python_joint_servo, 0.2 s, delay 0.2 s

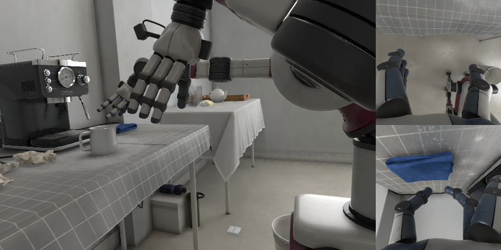R joints 129 6 98 35 -113 -62 -58, 980 -113 836, 60 4 -80, -2 100 3, 24, tips 0 -22 145, 23 101 131, 0 20 147, -23 103 129. L joints 169 95 85 141 102 102 -43, 479 380 910, 34 0 -94, 0 -100 0, 126, tips 0 76 145, 23 -74 147, 0 -74 147, -23 -74 147. Torso joints 14. Camera 245 823 948, 39 -91 -16, -92 -39 -5
right.servo_j([2.244, 0.109, 1.706, 0.619, -1.969, -1.085, -1.015])
right.gripper.move(0.024)
right.move_thumb(0.000, -0.022, 0.145)
right.move_index(0.023, 0.101, 0.131)
right.move_middle(0.000, 0.020, 0.147)
right.move_ring(-0.023, 0.103, 0.129)
left.servo_j([2.951, 1.662, 1.487, 2.461, 1.776, 1.776, -0.747])
left.gripper.move(0.126)
left.move_thumb(0.000, 0.076, 0.145)
left.move_index(0.023, -0.074, 0.147)
left.move_middle(0.000, -0.074, 0.147)
left.move_ring(-0.023, -0.074, 0.147)
torso.move(0.014)

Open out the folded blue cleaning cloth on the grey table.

right.servo_j([2.175, 0.082, 1.640, 0.576, -2.026, -0.915, -0.964])
right.move_index(0.023, 0.103, 0.128)
left.servo_j([2.951, 1.663, 1.487, 2.461, 1.776, 1.776, -0.748])
